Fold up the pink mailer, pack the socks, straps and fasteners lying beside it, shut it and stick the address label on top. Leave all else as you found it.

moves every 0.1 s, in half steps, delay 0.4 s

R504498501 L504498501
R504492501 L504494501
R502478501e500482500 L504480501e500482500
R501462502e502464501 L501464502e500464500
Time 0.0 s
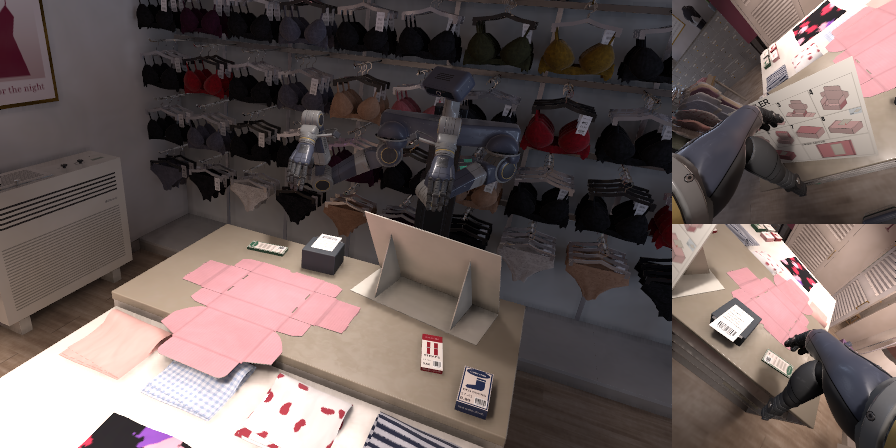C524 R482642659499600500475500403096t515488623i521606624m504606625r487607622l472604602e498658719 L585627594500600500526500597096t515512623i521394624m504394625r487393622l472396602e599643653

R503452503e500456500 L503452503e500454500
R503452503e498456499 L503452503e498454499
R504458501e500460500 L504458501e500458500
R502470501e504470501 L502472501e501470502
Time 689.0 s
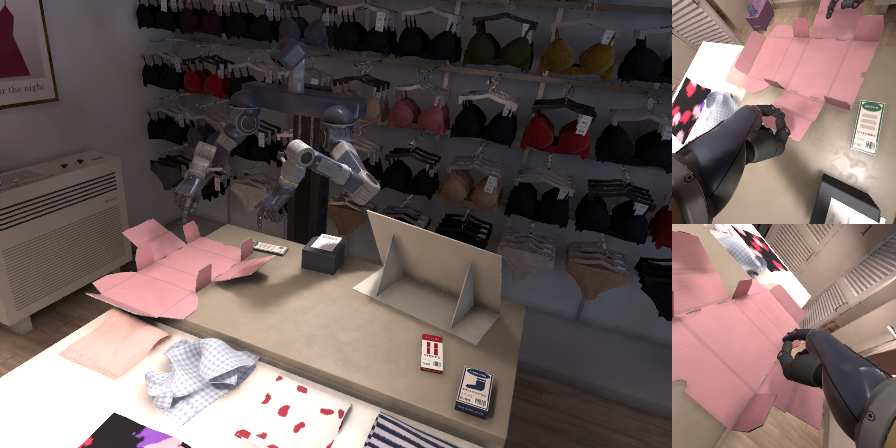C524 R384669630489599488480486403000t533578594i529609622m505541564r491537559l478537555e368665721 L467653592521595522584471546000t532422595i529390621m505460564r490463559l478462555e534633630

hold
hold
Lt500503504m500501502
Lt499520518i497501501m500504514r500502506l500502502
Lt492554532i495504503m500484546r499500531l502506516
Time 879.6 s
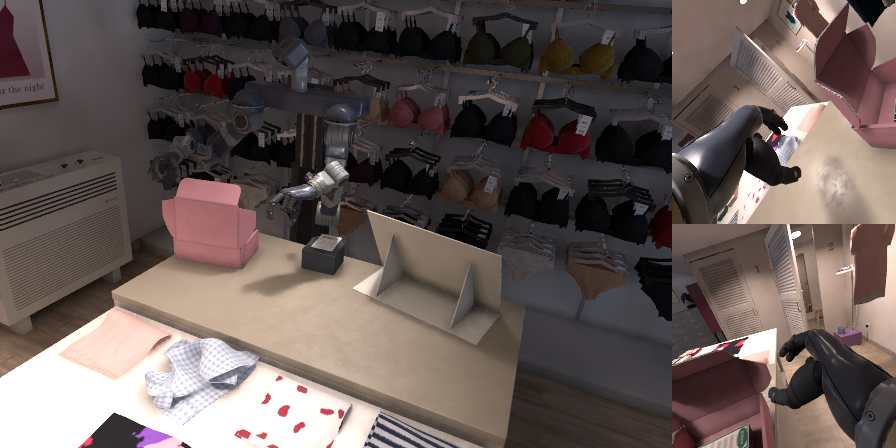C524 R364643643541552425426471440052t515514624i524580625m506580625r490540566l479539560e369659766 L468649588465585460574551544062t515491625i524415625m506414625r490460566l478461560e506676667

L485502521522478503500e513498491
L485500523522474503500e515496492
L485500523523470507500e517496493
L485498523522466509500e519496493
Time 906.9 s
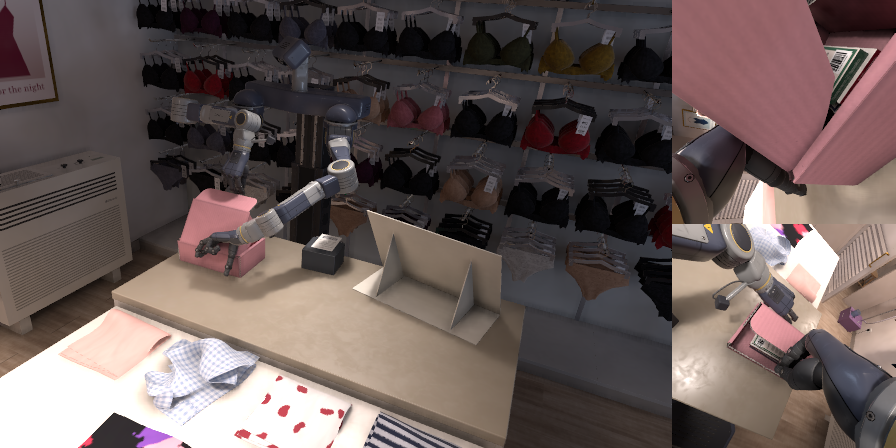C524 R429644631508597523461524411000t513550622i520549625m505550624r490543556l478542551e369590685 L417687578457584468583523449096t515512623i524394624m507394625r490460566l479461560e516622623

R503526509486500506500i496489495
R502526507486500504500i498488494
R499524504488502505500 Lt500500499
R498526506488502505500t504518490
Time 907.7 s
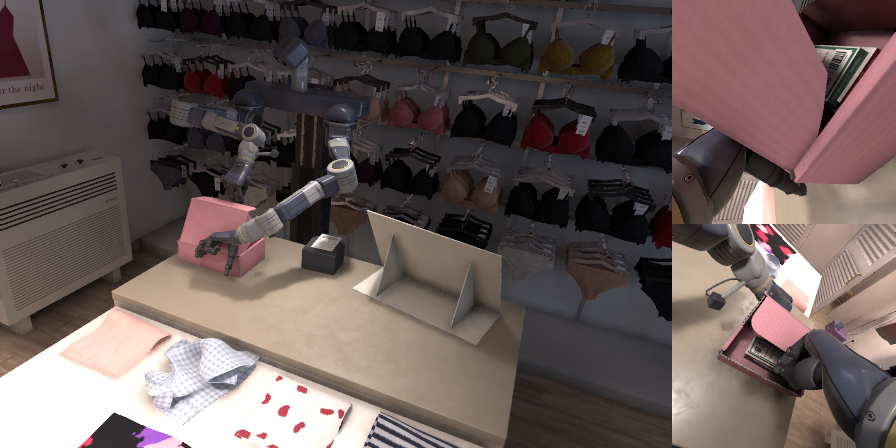C524 R429655630500600504459503409000t514553621i521548624m504548623r490543556l478542551e368593685 L417687578458585468583522449096t515512623i524394624m507394625r490460566l479461560e516621623

R499498502
hold
hold
hold
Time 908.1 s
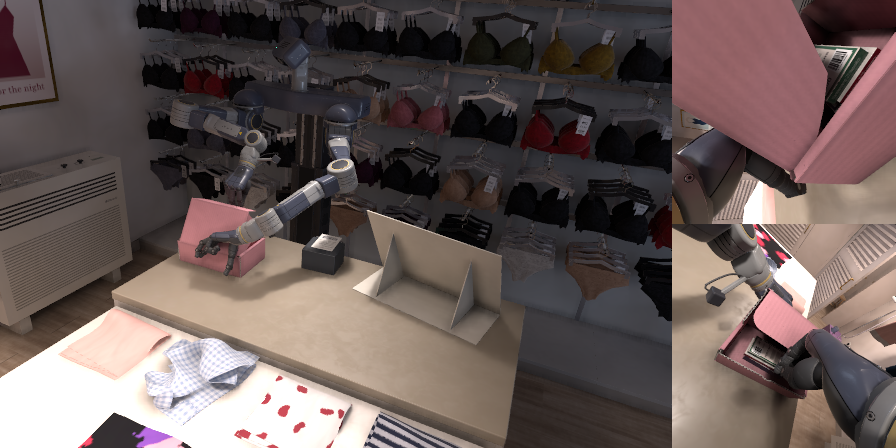C524 R429659631498600499459498409000t513553621i521548624m503549623r490543556l478542551e369593684 L417687578458585468583522449096t516510622i524394624m507394625r490460566l479461560e516621623

hold
R501498502
Lt499500500
hold
R499498502
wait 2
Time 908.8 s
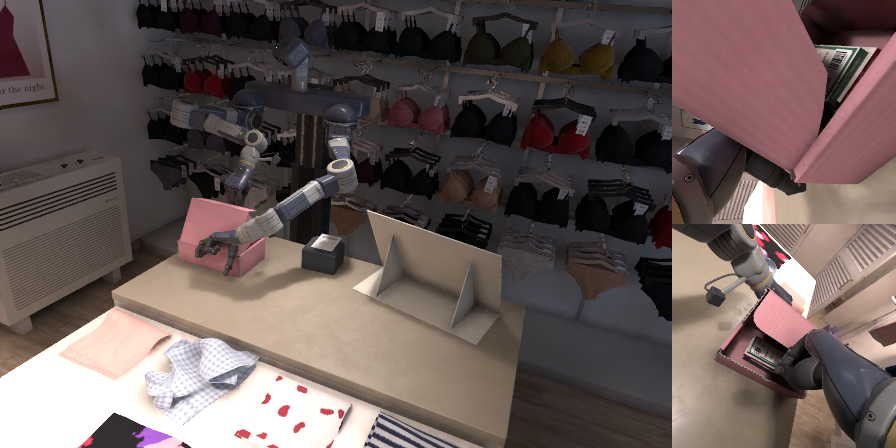C524 R429658631497600499459498409000t513553620i521548624m503549623r490543556l478542551e369593684 L417687578458585468583522449096t516508623i524394624m507394625r490460566l479461560e516621623

Lt501500500
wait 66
R499510502498496499500
R498522501498494499500
R496528501498494501500
R496528501498496501500
R498528499496498501500
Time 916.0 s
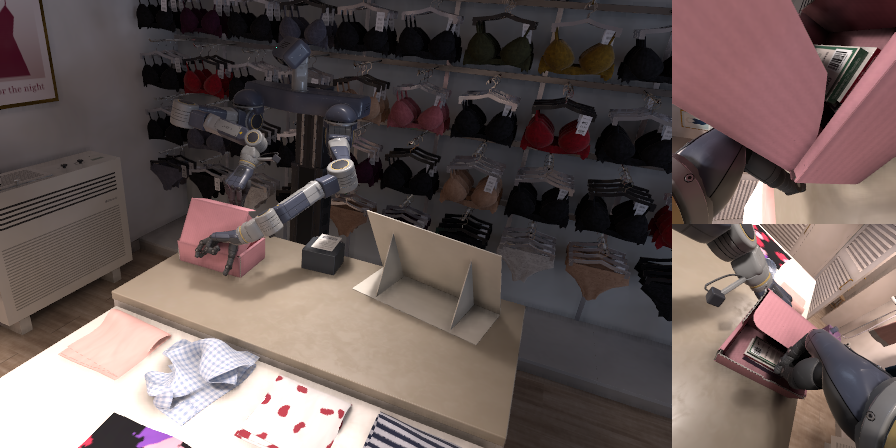C524 R429658631498600498459497409000t513553620i521548624m503549623r490543556l478542551e369593684 L417687578458585468583522449096t516508623i524394624m507394625r490460566l479461560e516621623

R499530498493500502500 L501498502
R497528497493500502500e504512495
R497528495493500502500
R496528493493500504500
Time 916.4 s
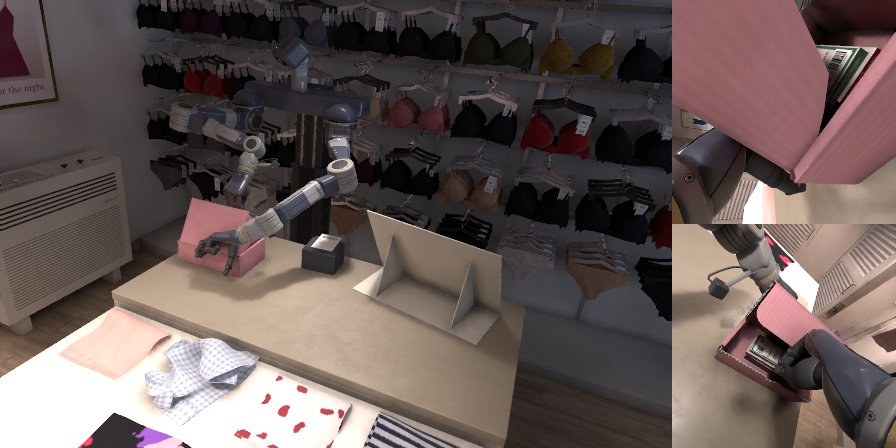C524 R428664630497600496463495407000t513553620i521548624m503549623r490543556l478542551e368596685 L417687578458585468583522449096t516508623i524394624m507394625r490460566l479461560e516621623

R497524491493500504500 Lt499503500
R498514493 Lt499504500
R501504498498500501500
hold
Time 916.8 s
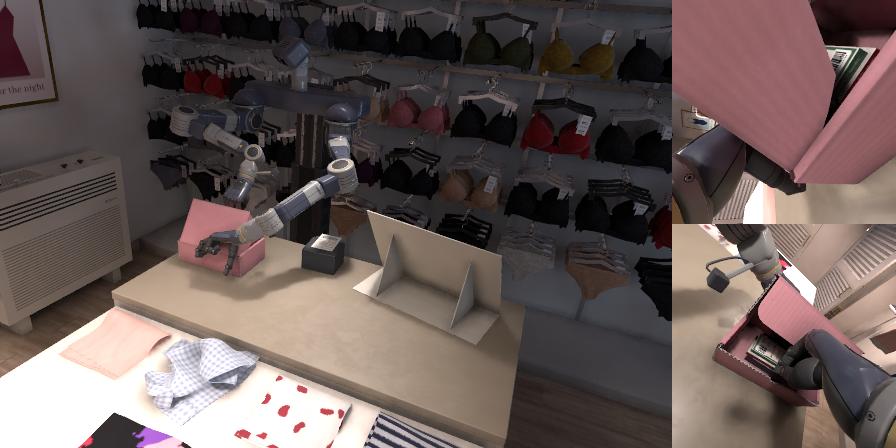C524 R427671629495599491463490408000t513553620i521548624m503549623r490543556l478542551e369600684 L417687578457585468583522449096t516508623i524394624m507394625r490460566l479461560e516621623

hold
hold
Lt501499500
hold
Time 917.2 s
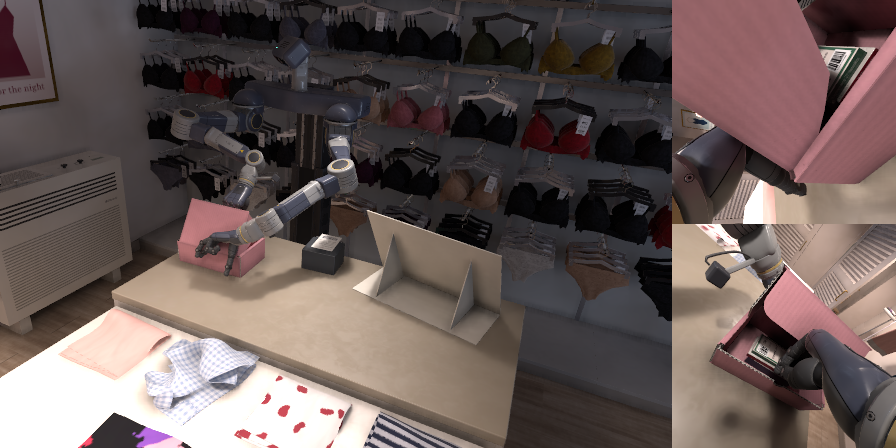C524 R427674627493599488463486408000t513553620i521548624m503549623r490543556l478542551e370602683 L417687578457585468583522449096t515512623i524394624m507394625r490460566l479461560e516621623

hold
hold
Lt500499500
Lt500498500
Lt500497500
hold
hold
hold
Lt501500500
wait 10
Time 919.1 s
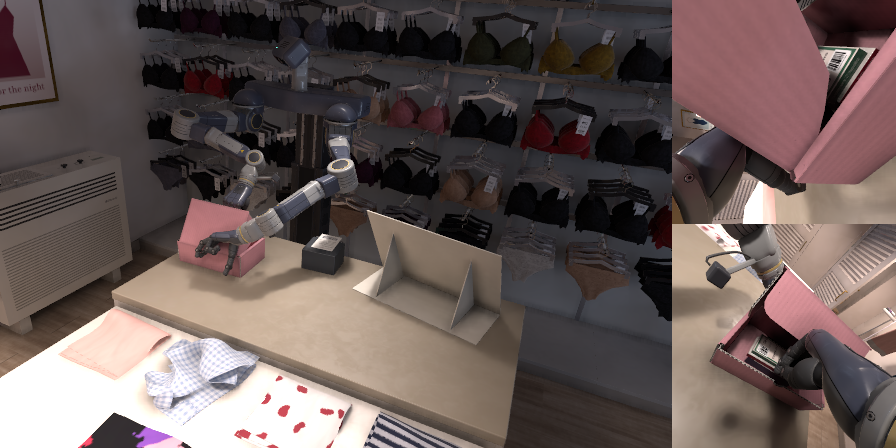C524 R427673627493599488463486408000t513553620i521548624m503549623r490543556l478542551e370602682 L417687578458585468583522449096t516508623i524395624m507394625r490460566l479461560e516621623

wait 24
Lt499500500
hold
hold
hold
Lt501500500
hold
hold
hold
hold
hold
hold
Lt501500500
hold
hold
hold
R503492511
R506486523
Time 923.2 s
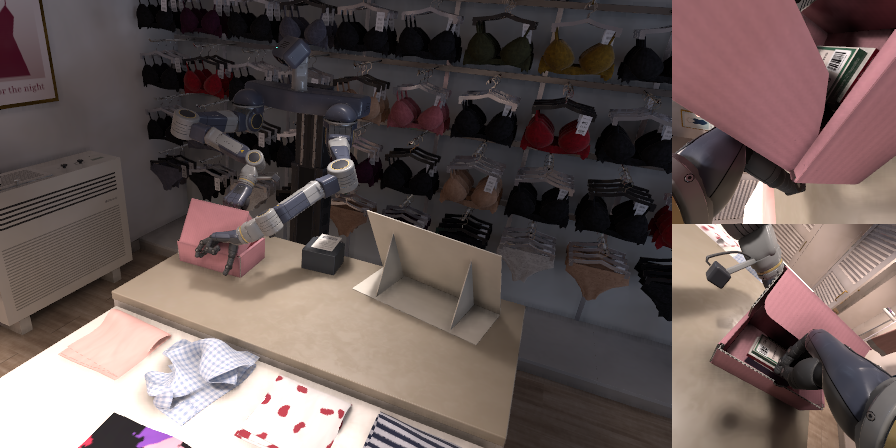C524 R427674627493599488463486408000t513553620i521548624m503549623r490543556l478542551e370602682 L417687578458585468583522449096t516508623i524395624m507394625r490460566l479461560e516621623

R508484528e499488502
R508482528e499486502
R512482531e502490501
R512482535e498492501
R514480538e500492500
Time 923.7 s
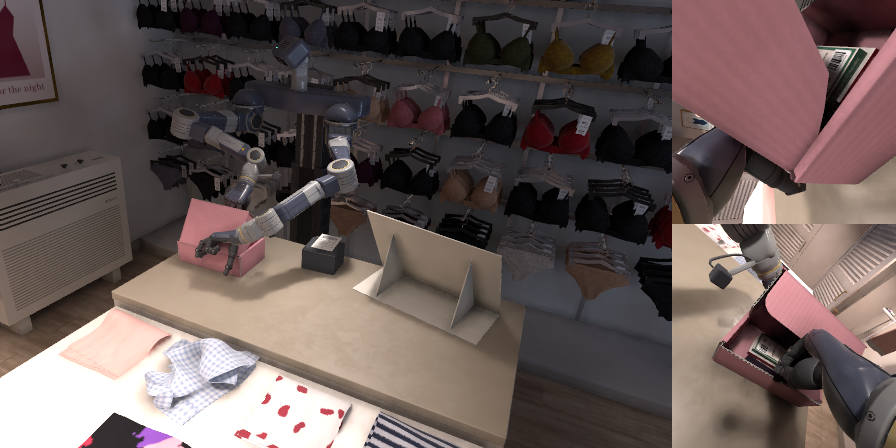C524 R428672630493599488463486408000t513553620i521548624m503549623r490543556l478542551e369602683 L417687578458585468583522449096t516508623i524395624m507394625r490460566l479461560e516621623

R514476538t505517490e502488499
R511462533505500497500t504509495i500493497m502494497r500499502l500499501e498482506
R505448525509500497500t503496501i501500500m502501500r500499504l500499503e487472515
R496436513512500495500t501478504i502516502m501513502r500497507l501497506e482466524
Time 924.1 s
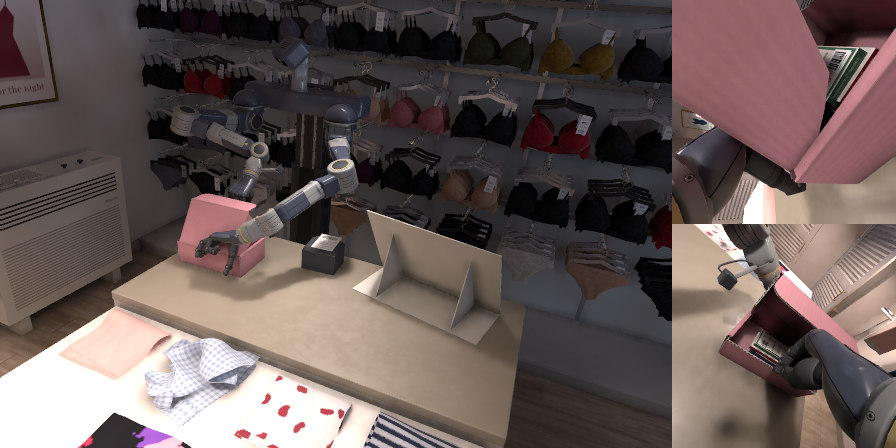C524 R430668636493599488463486408000t513553620i521548624m503549623r490543556l478542551e370599683 L417687578458585468583522449096t516508623i524395624m507394625r490460566l479461560e516621623

R489430507512500495500t500485504i501509502m501507502r500498507l501498507e477468528
R489436503512500495500t500478504i501511501m501512502r500499505e482472526
R493448502512498495500t500476505i502516501m501518503e488478519 Lt499500500
R499470502t500483502i500512500r500500502
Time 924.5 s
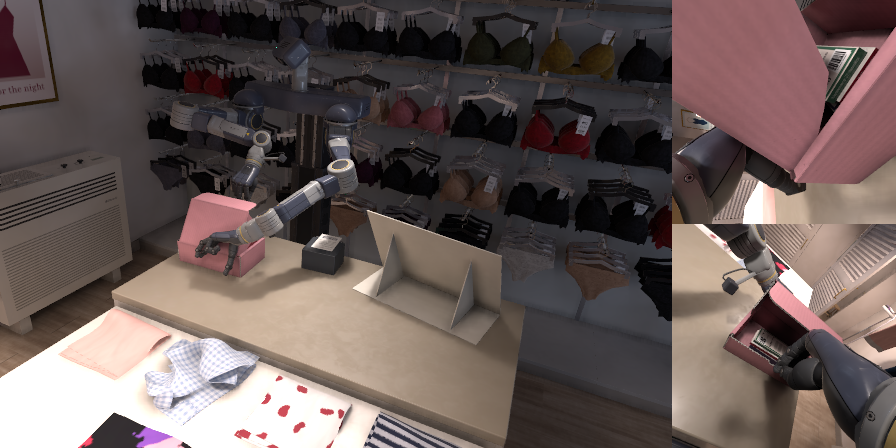C524 R432659642495600492463491407000t515552620i523549624m505550623r490542559l478541553e369595684 L417687578457585468583522449096t516508623i524395624m507394625r490460566l479461560e516621623

hold
Rt500495500
hold
hold
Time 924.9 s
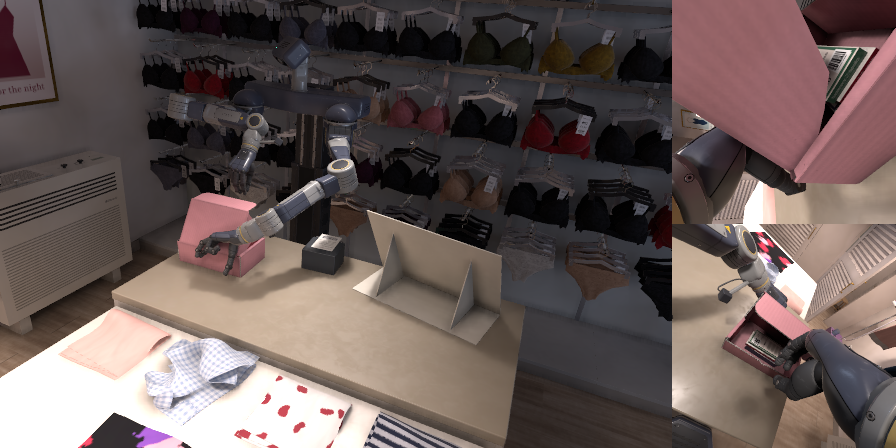C524 R430646643499600500464500407020t515530624i525565626m506565625r490540565l479539559e365588689 L417687578458585468583522449096t516508623i524395624m507394625r490460566l479461560e516621623

Lt501500500
hold
hold
hold
hold
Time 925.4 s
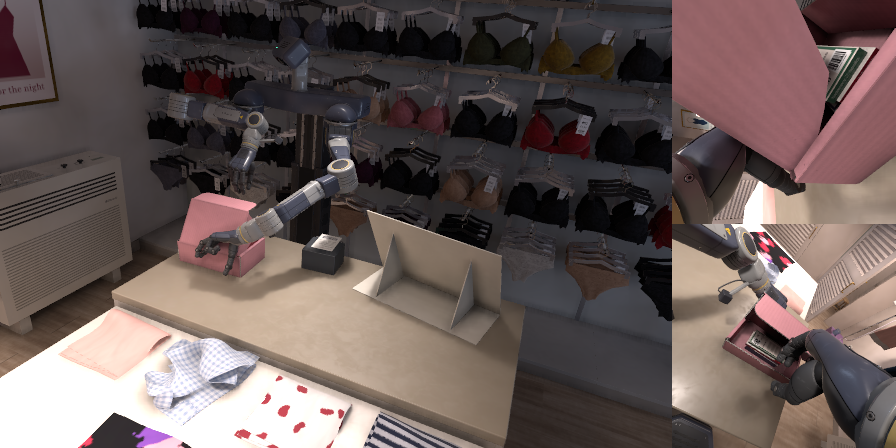C524 R430646643499600501464500407031t515524624i524570626m506569626r490540566l479539559e365588690 L417687578457585468583522449096t516508623i524395624m507394625r490460566l479461560e516621623

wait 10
R492476493502500499500t500495500i500505500m500505500
R483454480507500496500t500497500i500503500m500504500
R476446468512500495500t500490500i500510500m500511500
R472450456516500495500t500497500i500503500m500503500 Lt499500500
R470474441524500491500t500491500i500509500m500509500e507504492
R472500429529500488500t500498500i500502500m500502500e518516476
R470512426531500488500t500490500i500510500m500510500
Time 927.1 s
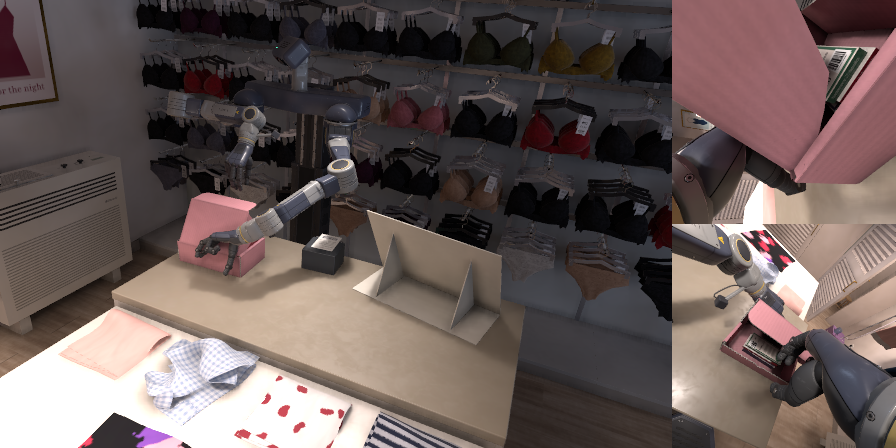C524 R428640640501600504464504407038t515520624i524573626m506574626r490540566l479539559e364587691 L417687578457585468583522449096t516508623i524395624m507394625r490460566l479461560e516621623

R472514429528500490500t500497500i500503500m500502500 Lt501500500
R475522438522500490500t500490500i500509499m500509500
R478532449516500495500t500496500i500503499m500503500
R484538464507500498500t500495500i500505500m500505500
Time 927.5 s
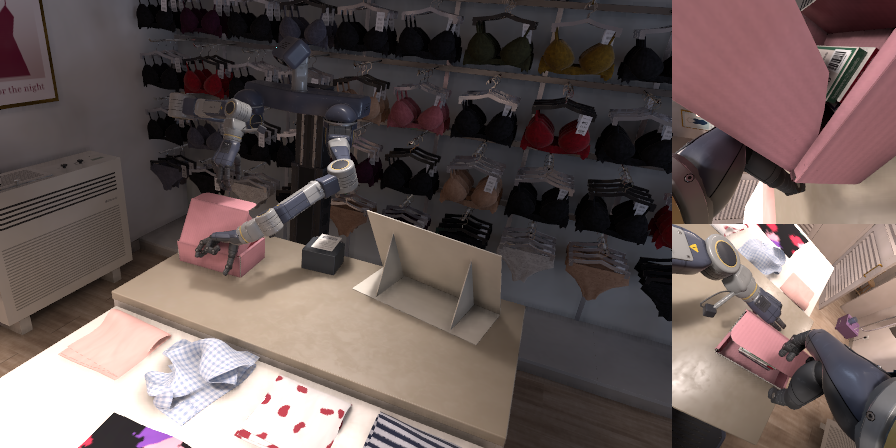C524 R422635626508597524465525410054t515513624i524581626m506582626r490540566l479539559e366588689 L417687578457585468583522449096t515508623i524395624m507394625r490460566l479461560e516621623

R491542476496500501500t500501500i500499500m500500499e507516492
R496536493481502507500t500506500i500497500m500497499r500500499e484508510
R500528508471502512500t500502500i500498500m500498500r500501500
R506524521467500513500t500504500i500499500m500497500
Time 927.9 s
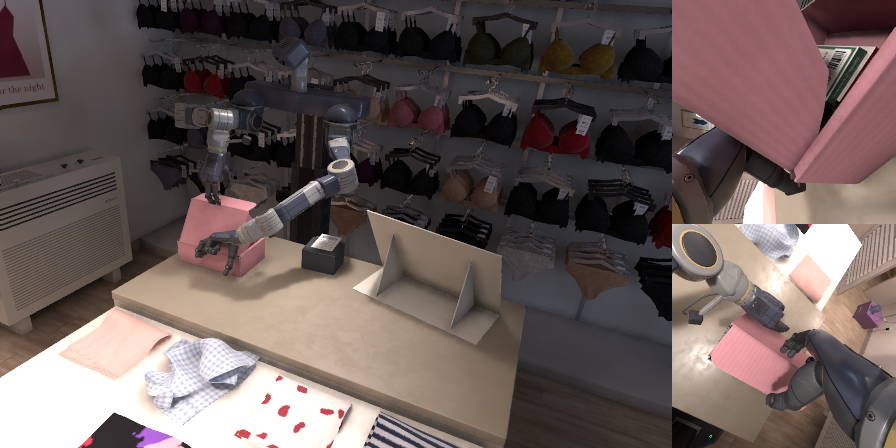C524 R417641613513591540467542415070t515505625i524589625m506589626r490540566l479539559e373594681 L417687578457585468583522449096t516508623i524395624m507394625r490460566l479461560e516621623

R510522528465500512500t500499500m500499500r500500501
R510524530465500512500t500499500 Lt500502501
R510526528467500513500i500499500 Lt499504500
R510528528466500515500e488502511
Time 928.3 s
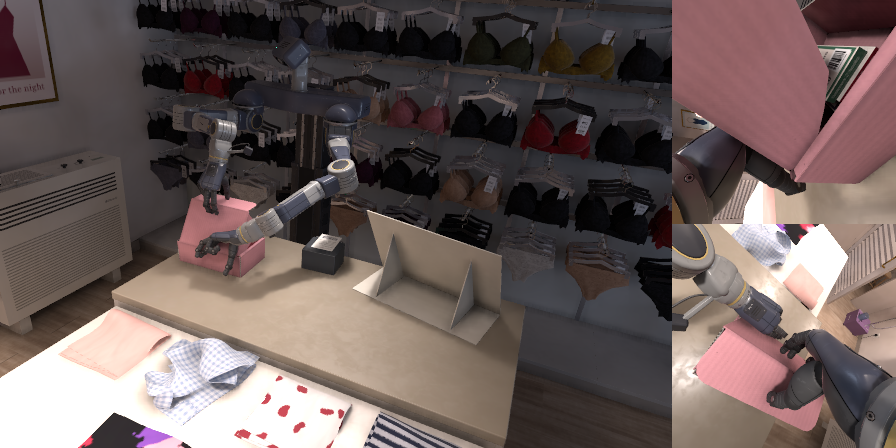C524 R416649612508596526465527410066t515507625i524588626m506588625r490540566l479539559e371596682 L417687578457585468583522449096t516508623i524395624m507394625r490460566l479461560e516621623

R508530528466500515500t500501500i500497500m500498500r500500499e491502508 Lt500502500
R508532523465500512500t500504500i500498500
R505534516467500513500t500510500i500496500m500495500r500500497l500501498
R504536514466500515500t500508500r500500497
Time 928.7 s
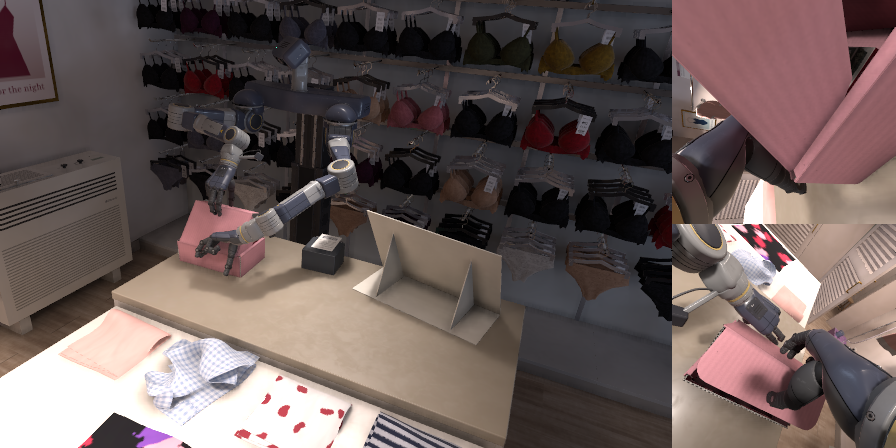C524 R418654616500600503464503407065t515507625i524587625m506587625r490540567l479539559e365597688 L417687578457584468583522449096t516510623i524395624m507394625r490460566l479461560e516621623

R505536512466500515500t500507500i500496500m500496500r500500497l500501498
R503536509467502513500t500506500i500496500m500496500e517536480
R503532505472502510500t501506499i500496500m500496500
R501520502483500507500t501506499i500496500m500496500
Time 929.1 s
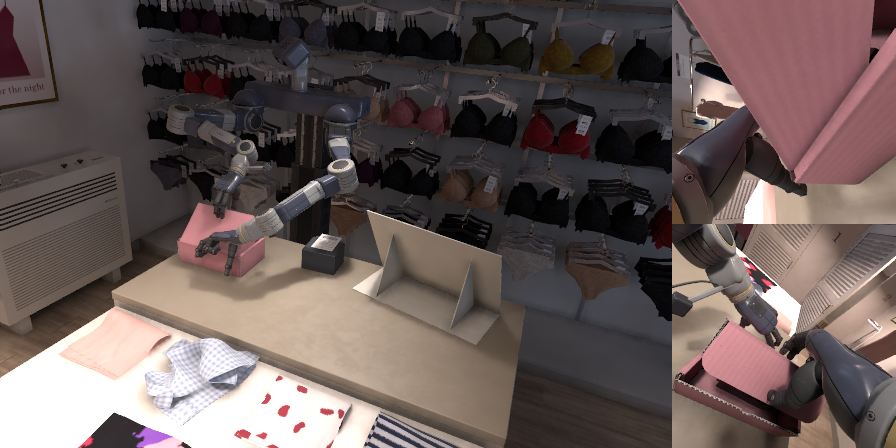C524 R419661620488596474465471411058t515511625i524584625m506584625r490540565l479539558e364600688 L417687578457584468583522449096t515512623i524395624m507394625r490460566l479461560e516621623

Rt501506499i500496500m500496500
Rt500506500i499495500m500495500r500501500
Rr500501499
Ri500497500l501500499
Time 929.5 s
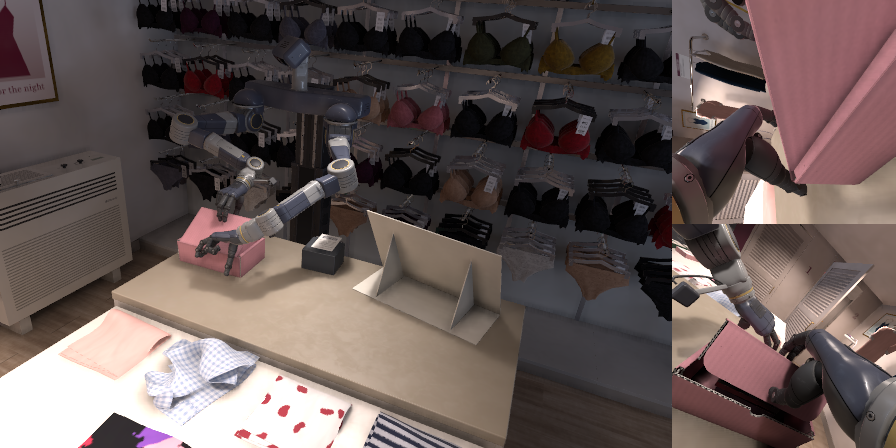C524 R420668621481586453469449420051t515515624i524581625m506580625r490540563l478540557e367607684 L417687578457584468583522449096t515512623i524395624m507394625r490460566l479461560e516621623

Li500499500
Rr500500498l500500498
R501508504507502498500
R503520509516502495500r499500500 Li500499500
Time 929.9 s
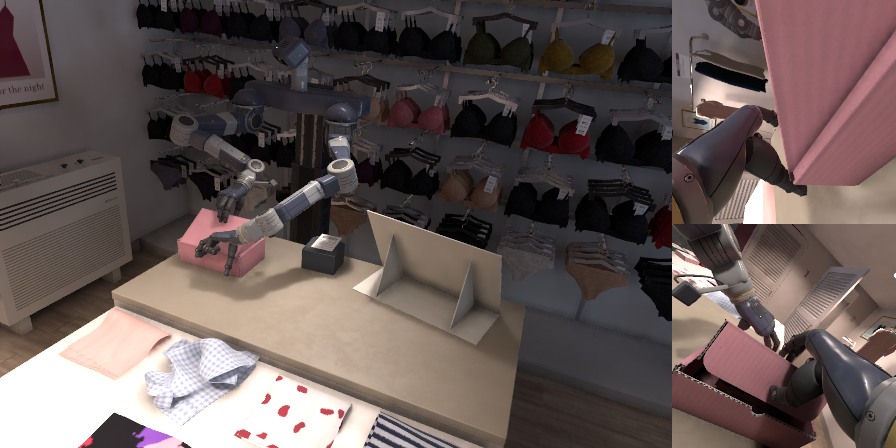C524 R420668621480585452469448420047t515517624i523579626m506578625r490541562l478540557e368608684 L417687578457584468583522449096t515512623i524395624m507394625r490460566l479461560e516621623

R503522509526502491500t500506499i500495499m500495499l500500501
R502516509531502488500i500495499m500494499r500500501e489488507
R500508508534502485500t500505499m500495499e487482509
R502504509536500486500l501500500e486486510
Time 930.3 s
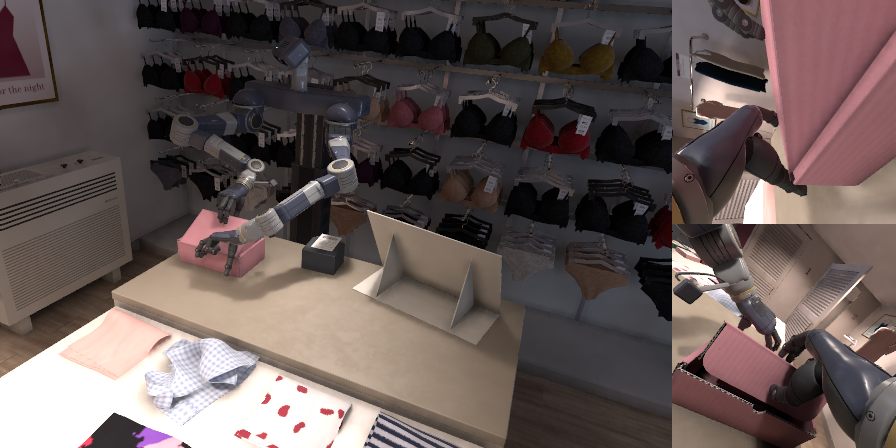C524 R420669622481587455468451419045t515518624i524578626m506578625r490541560l478540555e368608684 L417687578457584468583522449096t516512623i524395625m507394625r490460566l479461560e516621623

R505508512533500487500t500501500e491490508 Le494500500
R506516514529500488500t500496501i500502501m500500501r500500502l501500501
R506518514524500489500t500489501i500508501m500507501l500500502 L504486499
R505518516519500491500t500487501i500509501m500508501r500500503l500500503 L512464489
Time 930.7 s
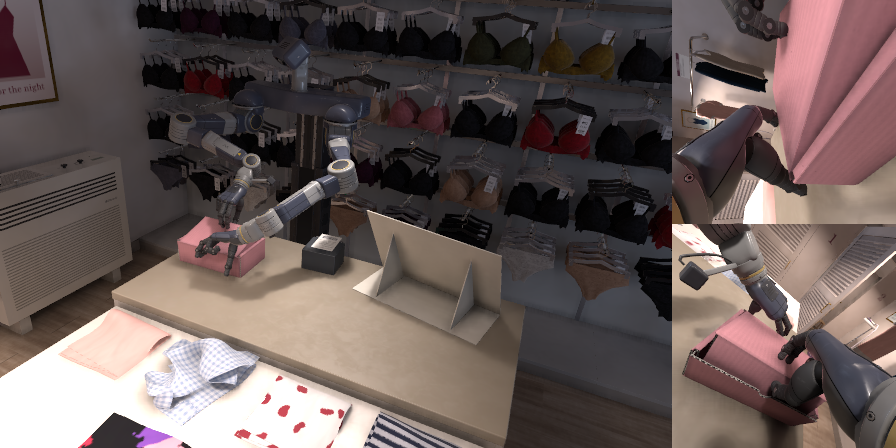C524 R421673624488596473464471411036t515523624i524574625m506575625r490541561l478540556e366607686 L417687578457585468583522449096t516512623i524394624m507394625r490460566l479461560e516622623

R504514514514500494500t500491500i500506500m500507500 L527444487504492501500t499495501i500504501m500501500
Rr500500502 L549434496510480503500t499490503i500506502m499503501r500500499l500500499
R501492504i500501500m500502500l500499501 L571432507513468504500t500493501i500505501m500503500r500501500l500500499
R503472503r500499501 L586434514515458505500t500495500i500505500m500510500r500501500l500501500
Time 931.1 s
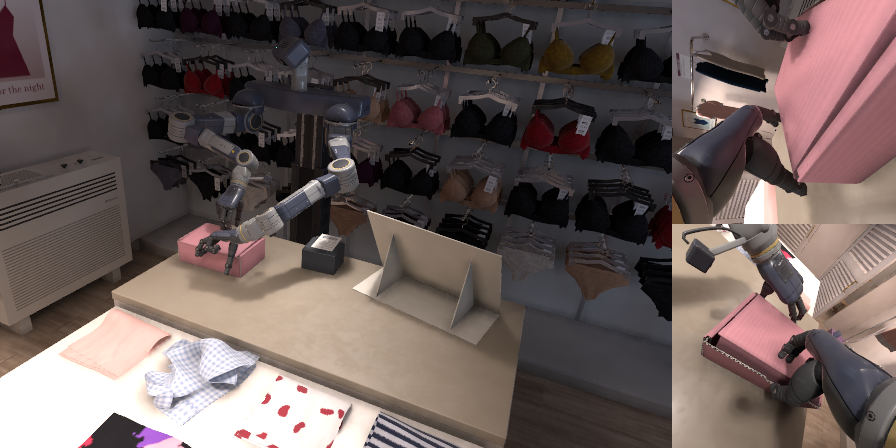C524 R422676627498600497463496407047t515517624i524579626m506579625r490541563l479540557e365606687 L417685577457584468583522449096t516512623i524394624m507394625r490460566l479461560e516621623

R502456501m500499500 L590440519517456505500t500491499i500510499m500511499r500500501l500500501
R500448500i500499500e502466501 L586444520517458505500t500495500i500510500m500511500
R500458500 L562458515514468502500t500496500i500504500m500505500
R500480500 L529480509506484500500t500497500i500501500m500501500
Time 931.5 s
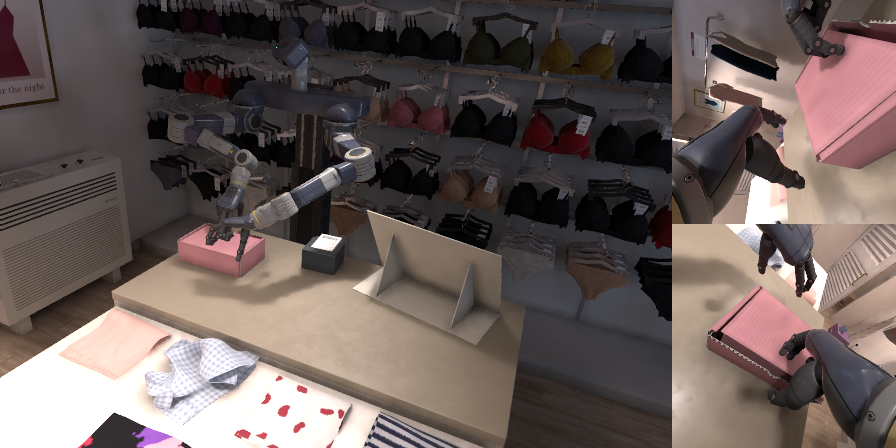C524 R423676629499600502463502407058t515511624i524583626m506585625r490541565l479539559e364607687 L430671576462586467590527466090t515504625i524400626m506397626r490460566l479461559e529610623

Lt500491500i500503500m500502500r500500498l500500498e504512501
R498494501 L504496501502498501500t500496500i500504500m500505500r500500499l501500500
R498478501 L524484505506488502500t500498500i500504500
R499470504 L532476512506484502500t500496500m500502500l501500500
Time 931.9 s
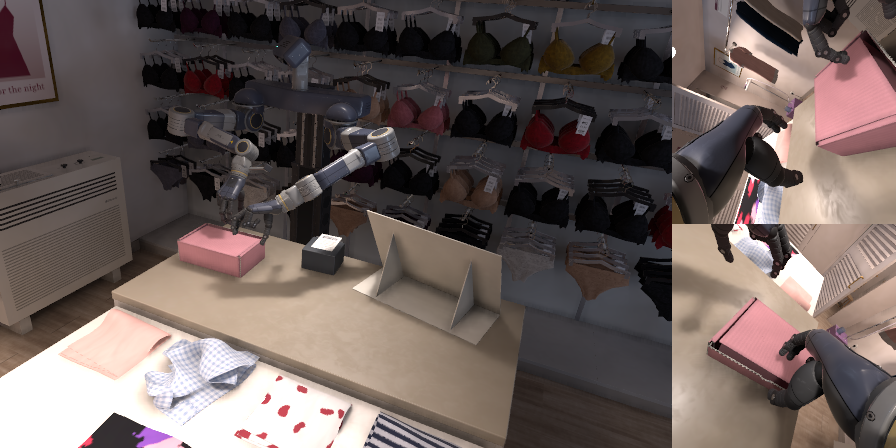C524 R423667628499600502463501407057t515511624i524583626m506584625r490540566l478539559e364601688 L446661580468589466595532495073t515497625i524410626m506409625r490460567l478461560e547595631

R500480506 L520484510t500500499m500502500
L505494506t500501500m500501500e502504501
R498500499 L498500501500500500500e501510498
hold
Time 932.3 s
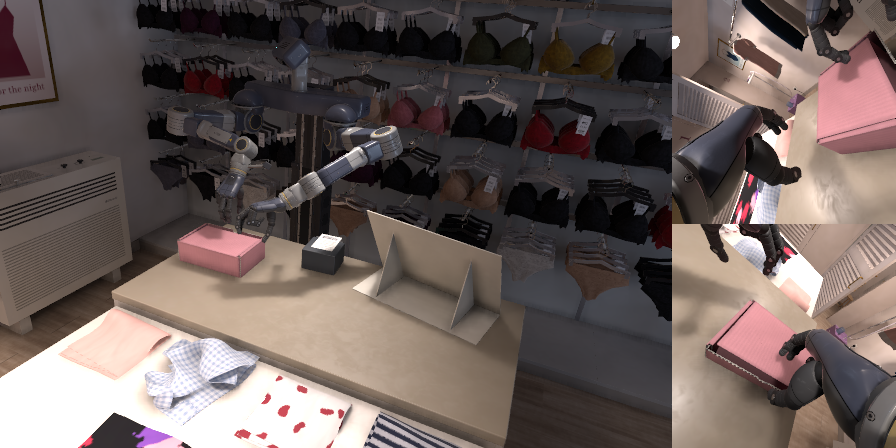C524 R423664628499600502463501407057t515511624i524583626m506583625r490540566l478539559e364601688 L449659580470589467594533503063t515492625i524414625m506413625r490460566l479461560e550593633

hold
hold
Re493542502
Re493582504
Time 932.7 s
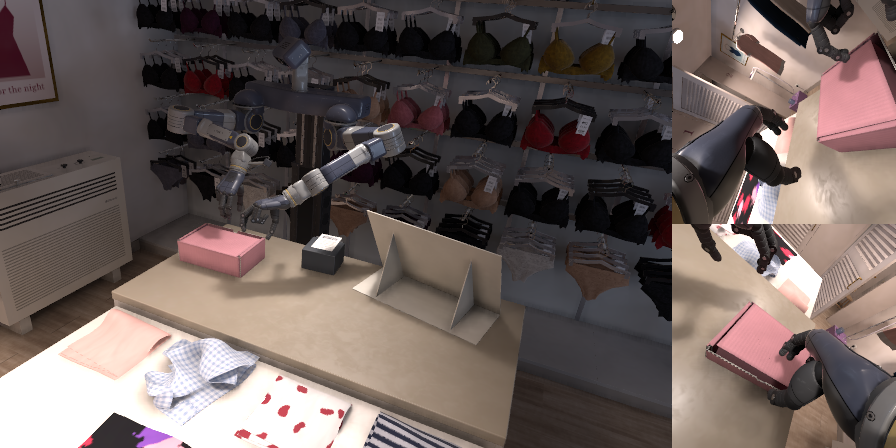C524 R423662628499600502463501407057t515511624i524583626m506583625r490540566l478539559e364600688 L451658581470590467594533505063t515492624i524414625m506414625r490460566l479461559e552592635

Re501592502
Re507590504
Re515588505
Re521586506
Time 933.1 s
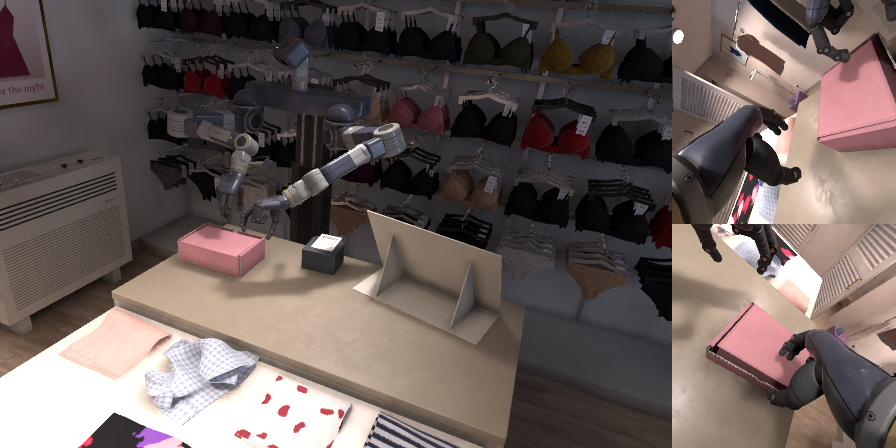C524 R423662628499600502463501407057t515511624i524583626m506583625r490540566l478539559e363603688 L451658581470589467594533505063t515492625i524414625m506414625r490460566l479461559e552592635

Re527584508
Re533580508
Re538574507
Re541568508
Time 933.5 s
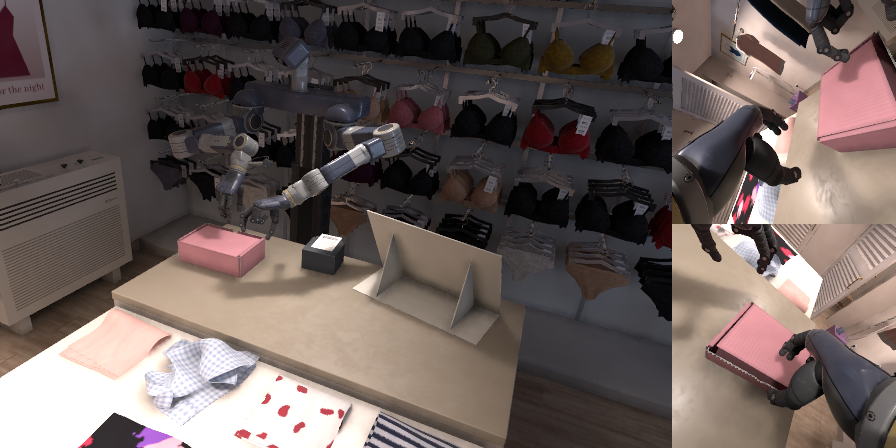C524 R423662628499600502463502407057t515511624i524583626m506583625r490540566l478539559e364623689 L451658581470590467594533505063t515492625i524414625m506414625r490460566l479461559e552592635

Re541558508
hold
hold
hold
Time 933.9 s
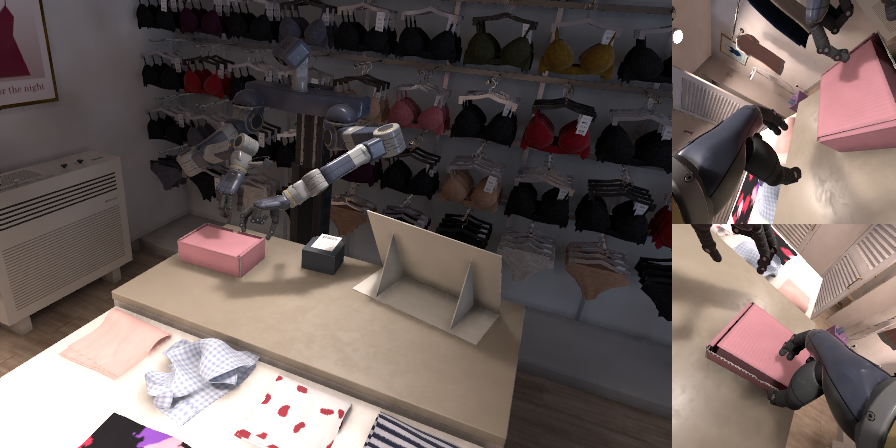C524 R423662628500600502463502407057t515511624i524583626m506583625r490540566l478539559e371640691 L451658581470590467594533505063t515492625i524414625m506414625r490460566l479461559e552592635

hold
Le502514499
Le505528497
Le507532498
Le508528500
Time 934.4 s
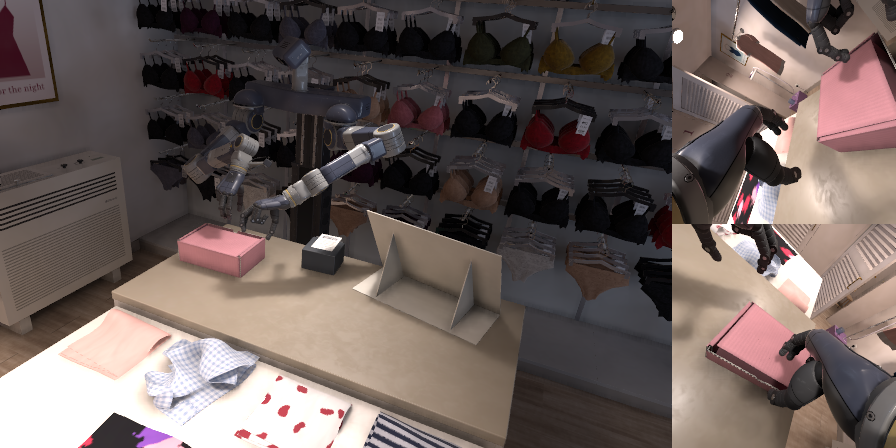C524 R423663628499600502463501407057t515511624i524583626m506583625r490540566l478539559e377648692 L451658581470590467594533505063t515492625i524414625m506414625r490460566l479461559e552592635

Le504526499
hold
hold
hold
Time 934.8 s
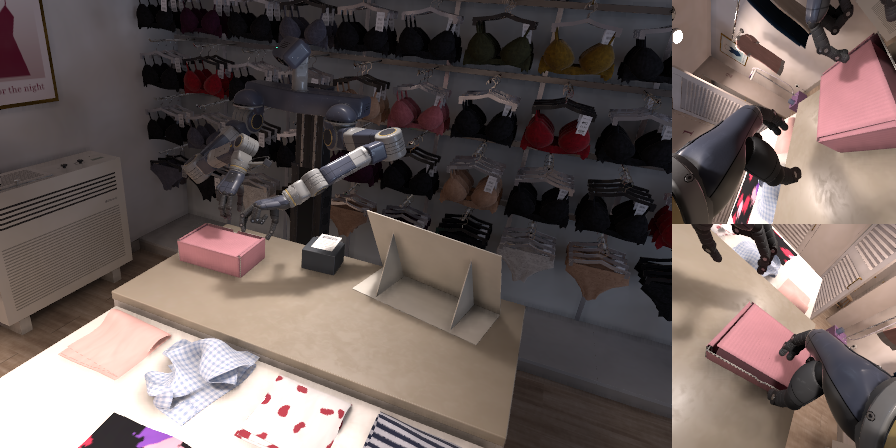C524 R423662628499600502463501407057t515511624i524583626m506583625r490540566l478539559e376647692 L451658581470590467594533505063t515492625i524414625m506414625r490460566l479461559e554596635

B500500502
B497500509
B493500521
B488499535
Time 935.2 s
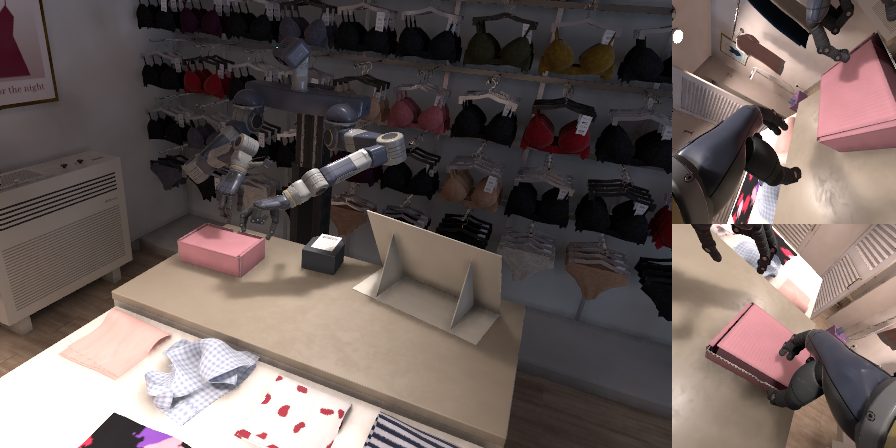C524 R423662628499600502463501407057t515511624i524583626m506583625r490540566l478539559e376648692 L451658581470590467594533505063t515492625i524414625m506414625r490460566l479461559e555599635

B484499546
B481498556
B479498564
B477498570
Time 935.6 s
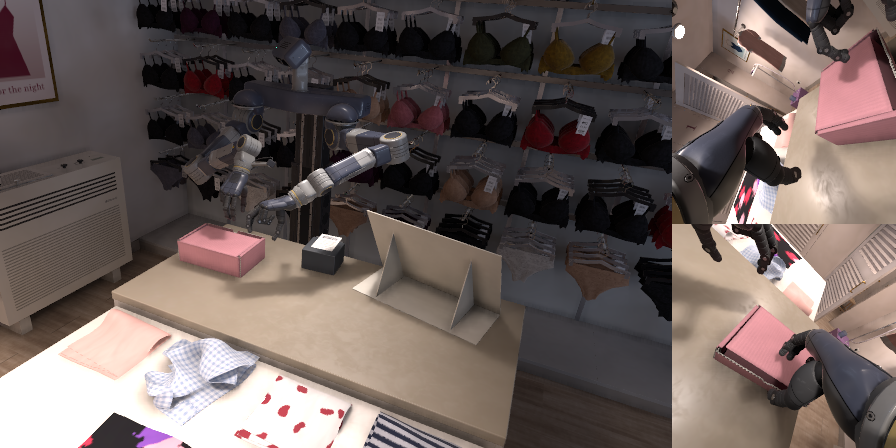C524 R428663627499600502467502406057t515511624i524583626m506583625r490540566l478539559e378648691 L458658581472590466594533509063t515492625i524414625m506414625r490460566l479461559e558599639

B475498573
B475497575
B475497575
B476498572
